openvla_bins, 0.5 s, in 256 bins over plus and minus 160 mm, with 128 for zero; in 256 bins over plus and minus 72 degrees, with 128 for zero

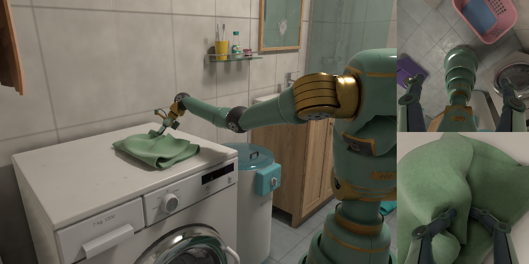R -159 24 1032, -59 80 5, 4 -4 100, 12, tips 0 -12 96, 0 11 96. L 421 62 360, 4 95 30, -100 1 8, 83, tips 0 50 96, 0 -49 97. Camera 1204, -3 -95 -30

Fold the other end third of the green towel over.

128 128 127 126 128 128 0 128 142 120 128 111 115 128 128 128 128 128 128 255 128 128 128 128 128 128
